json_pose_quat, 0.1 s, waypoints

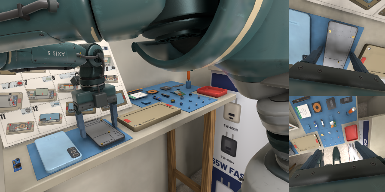R 380 -220 239, 0 0 -100, 0 -100 0, 110. L 366 218 20, 0 0 -100, 1 -100 0, 88. Base. Camera -116 395 271, 77 -56 -31, -60 -80 -6
{"right": {"position": [0.380, -0.220, 0.239], "rotation": [0.001, 1.000, 0.000, 0.000], "gripper": 0.110}, "left": {"position": [0.366, 0.218, 0.020], "rotation": [0.002, -1.000, -0.004, -0.001], "gripper": 0.088}, "base": [0.000, 0.000, 0.000]}

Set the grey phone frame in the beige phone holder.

{"right": {"rotation": [-0.002, 1.000, 0.000, -0.003]}, "left": {"position": [0.365, 0.218, 0.020], "rotation": [-0.003, -1.000, 0.001, -0.002], "gripper": 0.062}, "base": [-0.001, 0.000, 0.000]}
